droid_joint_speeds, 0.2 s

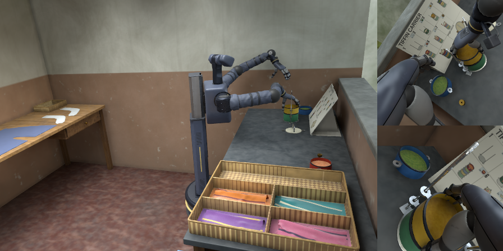R joints 93 -3 -94 74 53 -75 76, 615 131 879, 11 -1 -99, 99 12 10, 96, tips 16 -7 124, 21 107 122, 4 109 125, -13 107 122, -28 105 101. L joints 112 55 -86 68 117 -85 -36, 584 337 1072, -1 -1 -100, -57 82 0, 96, tips 15 28 114, 21 -121 114, 4 -122 115, -13 -122 111, -29 -118 91. Torso joints 559. Base. Camera -105 -2141 1630, -4 94 -34, 100 1 -8

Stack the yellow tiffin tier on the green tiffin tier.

[0.00, -0.01, 0.07, -0.01, -0.01, -0.08, -0.01, 0.11, 0.000, 0.000, 0.000, 0.000, 0.000, 0.000, 0.000, 0.000, 0.000, 0.000, 0.000, 0.000, 0.000, 0.000, 0.000, 0.05, -0.04, 0.01, -0.07, 0.01, -0.06, 0.00, 0.00, 0.000, 0.000, 0.000, 0.000, 0.000, 0.000, 0.000, 0.000, 0.000, 0.000, 0.000, 0.000, 0.000, 0.000, 0.000, -0.029, 0.000, 0.000, 0.00]
